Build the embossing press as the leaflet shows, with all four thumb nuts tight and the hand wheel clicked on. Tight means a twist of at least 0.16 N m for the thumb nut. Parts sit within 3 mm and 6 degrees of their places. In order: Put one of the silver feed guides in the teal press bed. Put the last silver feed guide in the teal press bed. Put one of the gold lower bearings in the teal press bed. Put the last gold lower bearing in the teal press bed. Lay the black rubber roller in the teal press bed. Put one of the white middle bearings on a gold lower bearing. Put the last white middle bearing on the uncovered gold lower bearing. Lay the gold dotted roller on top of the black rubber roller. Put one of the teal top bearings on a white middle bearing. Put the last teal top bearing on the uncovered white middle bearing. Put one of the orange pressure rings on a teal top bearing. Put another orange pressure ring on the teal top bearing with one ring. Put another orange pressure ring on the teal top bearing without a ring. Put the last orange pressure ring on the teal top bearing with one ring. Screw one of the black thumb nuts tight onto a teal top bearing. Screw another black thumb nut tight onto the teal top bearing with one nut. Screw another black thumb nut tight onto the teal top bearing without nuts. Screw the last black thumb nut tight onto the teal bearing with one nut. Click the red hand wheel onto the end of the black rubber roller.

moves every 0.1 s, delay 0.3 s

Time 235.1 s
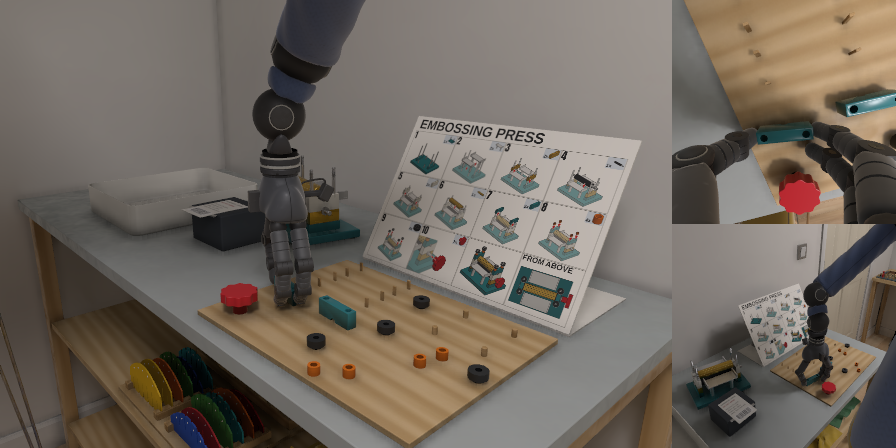C517 R482587457500600500535500406061t500457677i515544678m485537678e520439377

Rt500530491i500467492m500484496
Ri500463492
Rt500526492m500495499
Rt500523494i500468494m500501501
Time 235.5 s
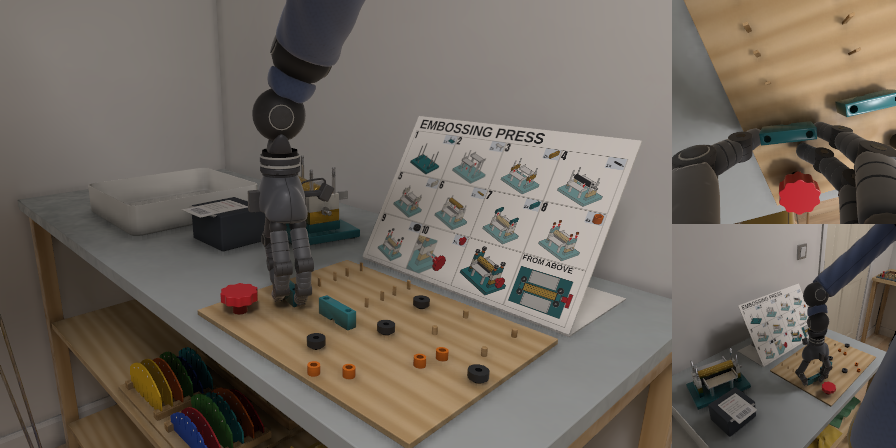C517 R482587457500600500535500406050t500463675i515548678m485523674e520439377

R499492500t500520495i500470495m500504502
R499480500t500517496i500472495m500505502
R499472503500504500500t500516496i500472495m500505501
R498471507500511500500t500515496
